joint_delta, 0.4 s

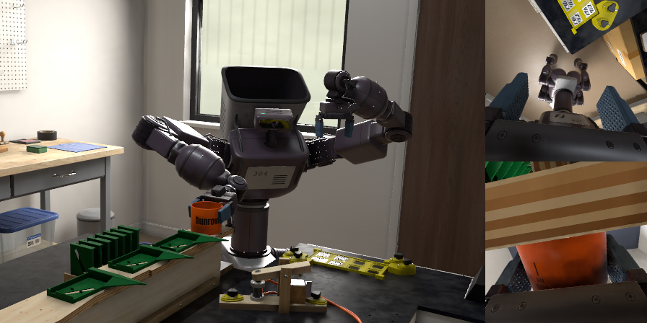R joints 142 81 -118 115 -154 93 118, 792 -375 201, 70 -67 -23, 69 72 0, 89. L joints 142 59 -59 97 116 -115 79, 633 86 413, 0 0 -100, 0 -100 0, 94. Torso joints 84. Camera 2370 -745 654, -94 28 -18, 28 96 4

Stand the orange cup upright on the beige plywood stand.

R498500500500499500502490
